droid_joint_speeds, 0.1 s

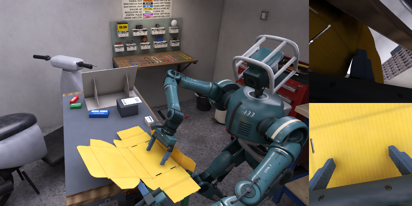R joints 109 22 -108 99 -103 64 -111, 540 -28 884, 50 12 -86, 24 -97 0, 104. L joints 70 22 -78 30 3 73 -88, 663 105 894, 22 -96 19, 93 14 -34, 0. Torso joints 253. Base. Camera 822 691 1596, -31 -82 -49, -94 35 1

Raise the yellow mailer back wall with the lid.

[0.00, 0.01, 0.00, 0.01, 0.00, 0.00, 0.00, 0.05, 0.13, 0.21, -0.13, 0.42, -0.09, -0.08, 0.46, 1.00, 0.000, 0.000, 0.000, 0.00]
